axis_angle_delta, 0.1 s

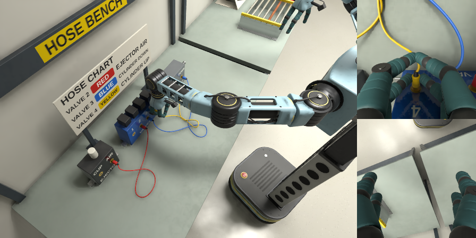R 401 -179 316, 0 0 -100, 0 100 0, 112, tips 19 -66 131, 19 66 131, -19 66 131, -19 -66 131. L 529 517 65, -1 0 -100, -35 94 0, 0, tips 19 3 132, 19 -6 132, -19 -12 131, -19 11 130. Base. Camera 0 843 913, 44 -36 -82, -63 -78 1

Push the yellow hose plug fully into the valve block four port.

right position: 0.2 0.1 -0.1; rotation: -0.17 0.98 -0.02 0.2
left position: 0.6 0.1 0.1; rotation: 0.13 -0.99 0.03 0.7; thumb: 0.0 -2.9 -2.0; index: 0.0 4.0 -3.4; middle: 0.0 3.8 -2.7; ring: 0.0 -3.6 -2.7
base: 0.0 0.0 0.0
